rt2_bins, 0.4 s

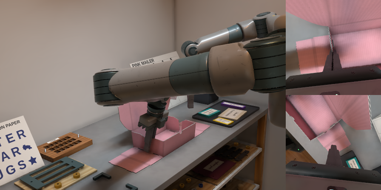R 649 -265 118, 1 -1 -100, 77 -63 1, 0. L 640 40 21, 26 2 -97, 6 -100 0, 2. Base. Camera -241 964 646, 66 -69 -30, -73 -69 -4

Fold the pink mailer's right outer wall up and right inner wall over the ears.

0 133 105 118 126 126 70 255 128 133 128 128 128 128 255 128 128 128
